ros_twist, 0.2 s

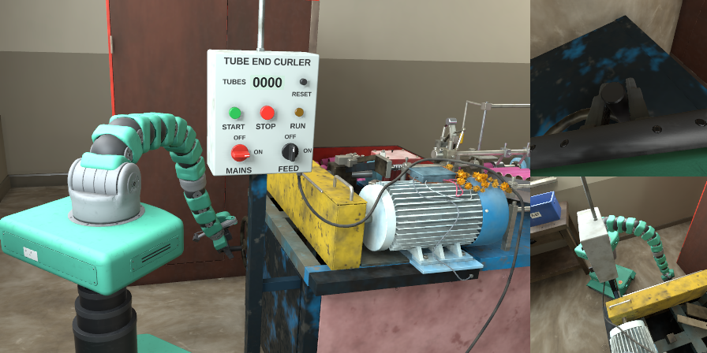R 710 82 353, 53 -15 -83, 67 67 31, 22. Camera -767 -915 1229, 83 48 -29, 51 -86 4

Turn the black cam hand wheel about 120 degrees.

twist: {linear: {x: -0.052, y: -0.047, z: -0.087}, angular: {x: -0.09, y: 0.05, z: -0.03}}
gripper: {position: 0.018}
